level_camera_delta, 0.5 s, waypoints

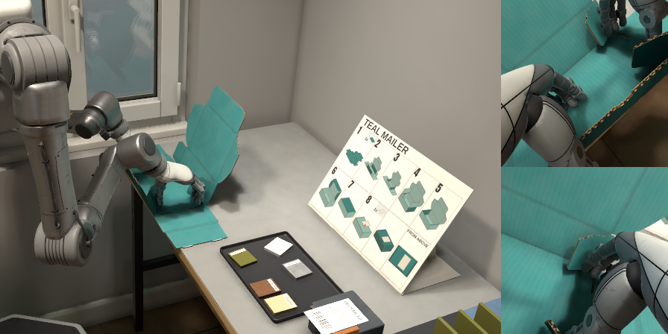R -125 1003 1563, -1 98 21, 95 -5 32, 82, tips 11 2 134, 24 100 135, 6 100 136, -11 101 131. L -246 1012 1662, -5 99 -11, -97 -7 -21, 96, tips 9 5 134, 25 -108 136, 7 -106 135, -11 -108 131. Base. Camera 1775, 4 50 87, 100 -8 0

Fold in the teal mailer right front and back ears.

R495500513499497501501t500499499i501500500m500500500r500500500 L496515499497500507503t500500500i500500500m499493502r500500500 B500500500
